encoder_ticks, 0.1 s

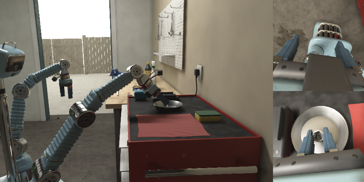R joints 12 18 2 38 145 -75 15, 560 -550 1002, 56 -44 -71, -62 -78 0, 25. L joints -30 12 -8 62 -18 113 16, 425 202 951, 0 0 -100, 0 -100 0, 94. Torso joints 254. Camera -318 -1151 1274, 72 66 -20, 67 -74 -2
2185,2251,2069,2476,3702,1197,2213,25,1701,2181,1957,2755,1839,3335,2233,94,254

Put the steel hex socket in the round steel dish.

2191,2245,2069,2502,3704,1202,2218,40,1701,2180,1957,2756,1839,3335,2233,94,254
